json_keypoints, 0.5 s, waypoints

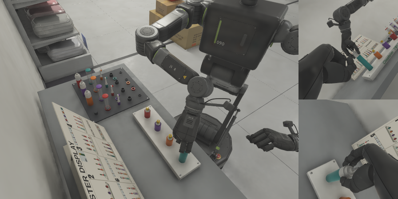R 539 65 133, 0 1 -100, 98 20 0, 22, tips 15 26 124, 25 63 125, 6 64 126, -10 41 57, -21 41 52. L 388 250 117, 55 -57 -61, -25 58 -77, 0, tips 35 -65 102, 21 -42 64, 6 -40 64, -10 -38 59, -22 -37 55. Base. Camera 916 160 741, -57 -40 -72, -59 80 2
{"right": {"points": [538.8, 64.6, 252.9, 517.9, 61.1, 132.9, 559.2, 69.7, 132.9], "thumb": [15.0, 26.4, 124.2], "index": [24.6, 63.3, 125.3], "middle": [6.4, 64.1, 125.6], "ring": [-9.6, 41.1, 57.2], "little": [-21.3, 40.5, 51.9]}, "left": {"points": [321.9, 318.5, 189.9, 385.6, 255.7, 109.2, 390.5, 244.1, 124.7], "thumb": [34.8, -65.1, 102.2], "index": [20.7, -42.2, 63.7], "middle": [5.8, -39.8, 64.2], "ring": [-9.9, -37.7, 58.8], "little": [-22.1, -37.4, 54.9]}, "base": [0.0, 0.0, 0.000]}

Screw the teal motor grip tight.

{"right": {"points": [538.5, 64.9, 253.6, 527.6, 73.2, 133.6, 549.8, 57.3, 133.6], "thumb": [16.0, 41.3, 120.2], "index": [23.1, 55.6, 123.1], "middle": [6.3, 54.0, 121.6], "ring": [-10.6, 42.1, 56.2], "little": [-21.0, 40.7, 51.7]}, "left": {"points": [321.8, 318.4, 190.0, 385.6, 255.7, 109.3, 390.5, 244.0, 124.8], "thumb": [34.7, -64.9, 101.4], "index": [20.8, -42.1, 63.7], "middle": [5.8, -39.8, 64.1], "ring": [-10.0, -37.7, 58.7], "little": [-21.7, -37.1, 54.9]}, "base": [-0.1, -0.2, 0.000]}
